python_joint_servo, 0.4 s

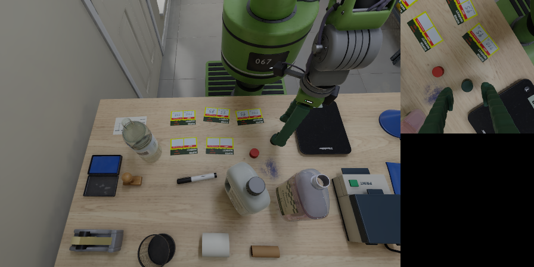R joints -2 27 126 0 27 -63, 501 11 100, -1 0 -100, -90 43 1, 63. Torso joints 105. Camera 788 -214 681, -43 -6 -90, -2 100 -6
arm.servo_j([-0.027, 0.469, 2.203, -0.004, 0.477, -1.096])
arm.gripper.move(0.063)
torso.move(0.105)

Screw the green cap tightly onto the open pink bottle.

arm.servo_j([-0.025, 0.507, 2.217, 0.003, 0.416, -1.148])
